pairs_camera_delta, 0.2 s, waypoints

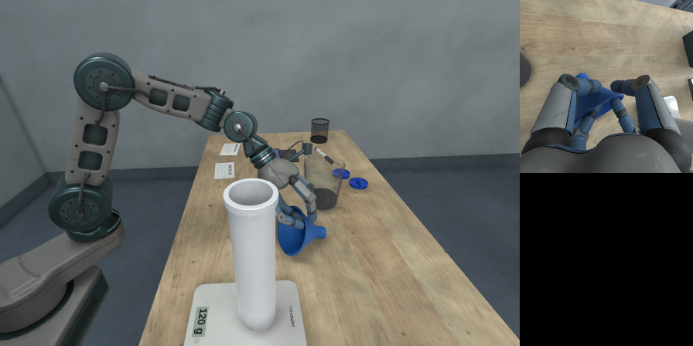R 107 105 651, 57 81 11, -67 54 -51, 29, tips 0 -25 157, 23 0 157, 0 23 157, -23 0 157. Camera 1421, -3 -87 -50

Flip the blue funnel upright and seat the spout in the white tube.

position x=+1 y=+2 z=+2 rotation rx=+0.5 ry=-0.4 rz=-0.4 grip=-3 thumb thumb_x=+0 thumb_y=+1 thumb_z=+0 index index_x=+0 index_y=+0 index_z=+0 middle middle_x=+0 middle_y=+0 middle_z=+0 ring ring_x=+0 ring_y=+0 ring_z=+0
